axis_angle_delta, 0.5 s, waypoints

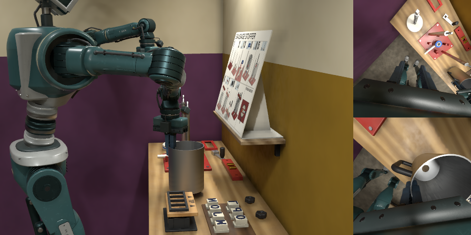R 370 -224 944, 0 0 -100, 60 -80 0, 4. L 472 198 1171, 0 0 -100, 20 -98 0, 40. Base. Camera -196 -1382 1326, 45 87 -20, 89 -46 -1

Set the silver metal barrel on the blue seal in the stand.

right position: -4.1 12.2 6.8; rotation: -0.04 -0.02 1.00 25.6; gripper: 0.0
left position: 4.7 1.7 -0.9; rotation: -0.01 0.00 1.00 4.3
base: 0.0 0.0 0.0
